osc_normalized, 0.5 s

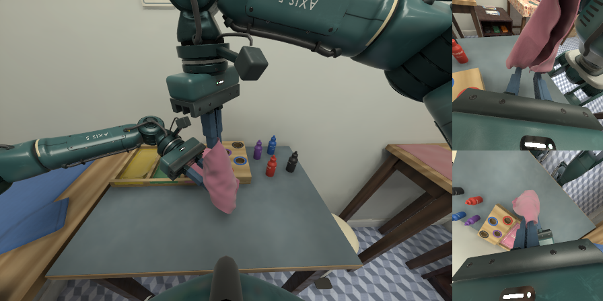R 355 23 238, -2 -5 -100, -82 58 -1, 2. L 363 32 113, -48 -78 -41, -85 52 0, 26. Base. Head 0 37. Camera 116 0 397, 80 0 -60, 0 -100 0

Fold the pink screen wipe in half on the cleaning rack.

[0.000, 0.000, 0.000, 0.000, 0.000, 0.000, 1.00, 0.026, 0.006, 0.006, -0.010, 0.003, -0.374, 0.60, 0.000, 0.000, 0.000, 0.000, 0.000]
